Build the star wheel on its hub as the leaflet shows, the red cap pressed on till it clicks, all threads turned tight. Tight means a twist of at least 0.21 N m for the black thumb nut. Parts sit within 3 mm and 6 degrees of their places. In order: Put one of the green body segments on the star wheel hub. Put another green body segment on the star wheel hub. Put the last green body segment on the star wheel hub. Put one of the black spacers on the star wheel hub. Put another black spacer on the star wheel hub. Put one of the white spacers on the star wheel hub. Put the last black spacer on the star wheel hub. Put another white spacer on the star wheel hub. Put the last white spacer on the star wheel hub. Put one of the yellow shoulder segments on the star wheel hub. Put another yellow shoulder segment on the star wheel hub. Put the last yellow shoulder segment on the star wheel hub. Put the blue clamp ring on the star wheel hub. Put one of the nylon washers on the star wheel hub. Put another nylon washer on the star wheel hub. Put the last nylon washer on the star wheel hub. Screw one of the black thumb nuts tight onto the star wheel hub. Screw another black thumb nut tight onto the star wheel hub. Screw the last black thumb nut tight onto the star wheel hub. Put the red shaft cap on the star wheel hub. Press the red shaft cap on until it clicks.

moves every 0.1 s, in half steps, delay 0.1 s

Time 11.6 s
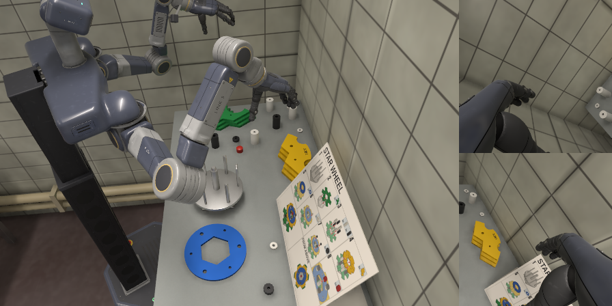C544 R514638432500600500584500554096t515488623i521606624m504606625r487607622l472604602e458638369 L475637568535588531406532515096t515512623i521394624m504394625r487393622l472396602e407671569

R496450501e502452503 L494450499e503452501
R496450501e505454504 L493450500e503454501
R496454501e505458504 L496454501e502456499
R497458502e503460501 L498458501e500460500
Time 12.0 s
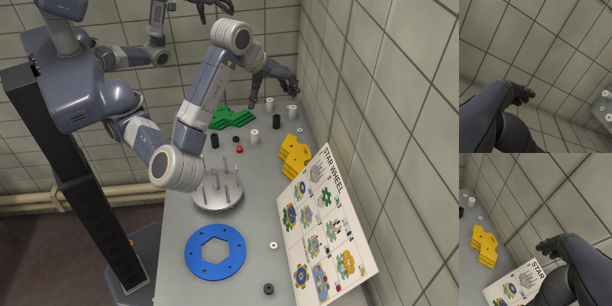C544 R514628432500600500584500554096t515488623i521606624m504606625r487607622l472604602e458629370 L475627568535588531407532515096t515512623i521394624m504394625r487393622l472396602e407661570

R497468502e500466500 L498470501e497470499
R496484501e499480498 L497486502e496486498
hold
hold
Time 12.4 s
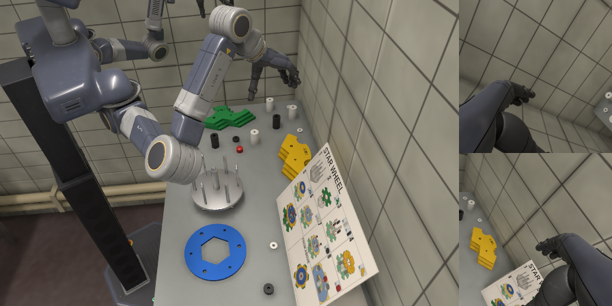C544 R514623432500600500584500554096t515488623i521606624m504606625r487607622l472604602e458622369 L475622568535588531406532515096t515512623i521394624m504394625r487393622l472396602e407655569

hold
hold
hold
Le481490522
Le459474546
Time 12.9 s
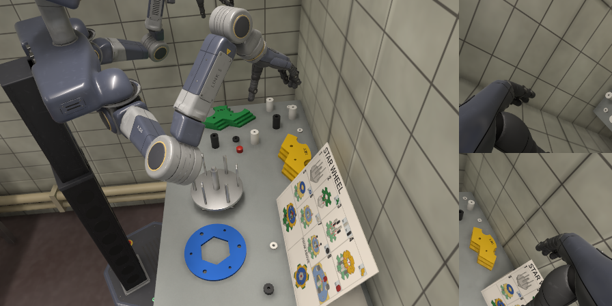C544 R514623432500600500584500554096t515488623i521606624m504606625r487607622l472604602e458622369 L475622568535588531406532515096t515512623i521394624m504394625r487393622l472396602e407655569

L494498502e449468553
Le446462550
Le444456546
L497498499e445452541
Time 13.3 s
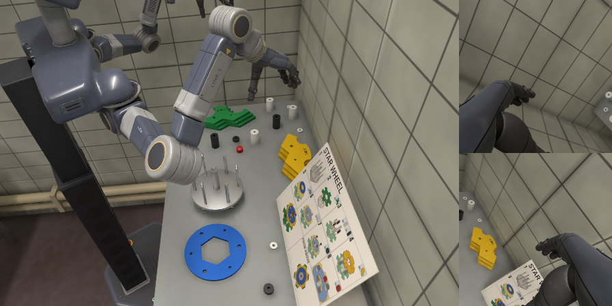C544 R514623432500600500584500554096t515488623i521606624m504606625r487607622l472604602e458622369 L475622568535588531406532515096t515512623i521394624m504394625r487393622l472396602e397648580

Le448448534
Le453454526
hold
hold
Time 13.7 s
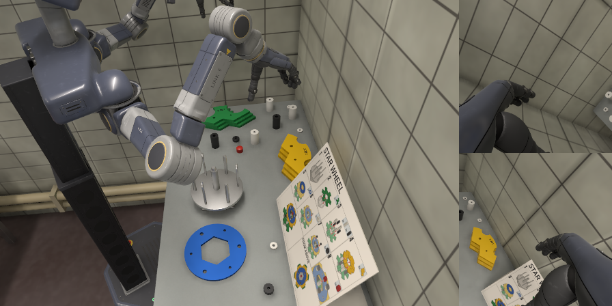C544 R514623432500600500584500554096t515488623i521606624m504606625r487607622l472604602e458622369 L475622568535588531406532515096t515512623i521394624m504394625r487393622l472396602e385637587

hold
hold
hold
Rr500499500
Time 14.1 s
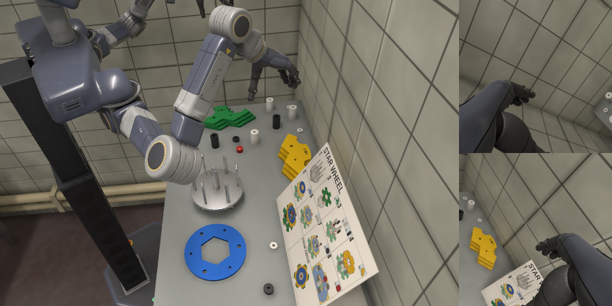C544 R514623432500600500584500554096t515488623i521606624m504606625r487607622l472604602e458622369 L475622568535588531406532515096t515512623i521394624m504394625r487393622l472396602e385637588

Ri501500500m501500500r500480501l501492504
Ri502500500m502500500r501448487l503463506
Ri502500500r502438457l507439486
Rr502459447l506447460
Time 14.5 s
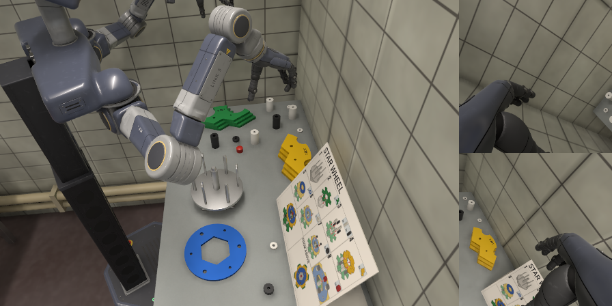C544 R514623432500600500584500554096t515488623i523605624m505606625r488567616l474579609e458622369 L475622568535588531407532515096t515512623i521394624m504394625r487393622l472396602e385637588

Rr502487461l504474456
Rr501499488l500497474
Rr500500498l500500492
R497500502500498500500r500500498l501500498 L493502500
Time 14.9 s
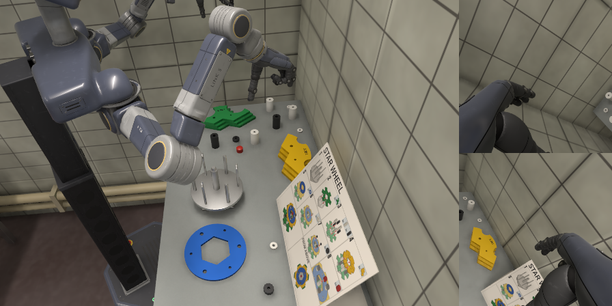C544 R514623432500600500584500554096t515488623i523606624m506606625r490540569l478539564e458622369 L475622568535588531406532515096t515512623i521394624m504394625r487393622l472396602e385637588

R490512518500492500500r500500496l501500496 L478512500497506502500
R484526537499484498500r500500498l501500498 L461526499492514505500
R476540559499480498500r500500499l500500498 L443540497487516506500e458544509
R472550574499480498500l500500499 L427550495487514506500e447554506
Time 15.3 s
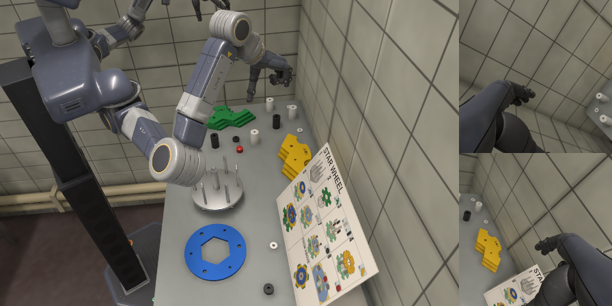C544 R512627438500600500580500560096t515488623i523606624m506606625r490540566l479539561e459624370 L470626567535590525407531520096t515512623i521394624m504394625r487393622l472396602e382640588

R469554580499480498500 L419556493490514507500e441562501
R467558581499480498500 L418558492490516507500e439566495
R469560580499480498500 L417560490488516508500e437568489
R470560582499480498500 L418560492489516509500
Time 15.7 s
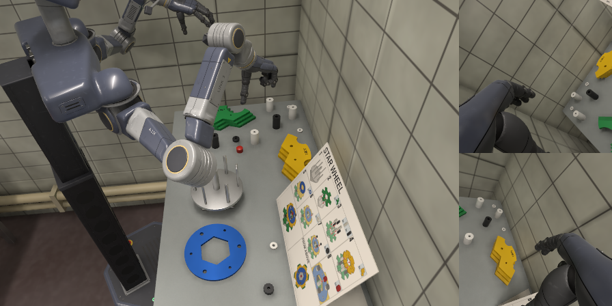C544 R506640455501600498569500572096t515488623i523606624m506606625r490540566l479539560e465630374 L453639565533593514408528528096t515512623i521394624m504394625r487393622l472396602e368654589

R470558582499480498500 L418560492491514508500
R470558582499480498500e534518540 L418562492491514508500
R470558582499480498500e533514543 L418560492489516509500
R469558580501480497500e531520544 L420558491489516509500
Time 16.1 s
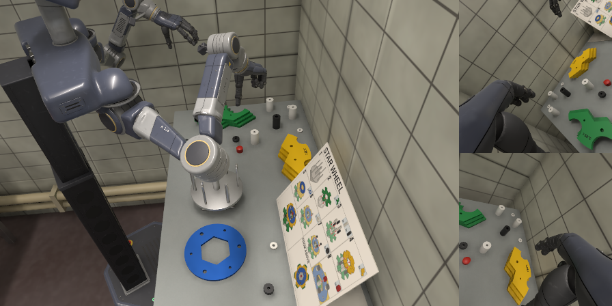C544 R500653474503600497558501582096t515488623i523606624m506606625r490540566l479539560e472635382 L435652563529596504410525536096t515512623i521394624m504394625r487393622l472396602e355669583

R469560580501480497500e532526553 L430554491491514511500
R470560582502480499500e531524558 L440546492491514511500
R470558582502480499500 L453534495492514510500e464516478
R471558579501482497500 L466524496492514510500e464498493
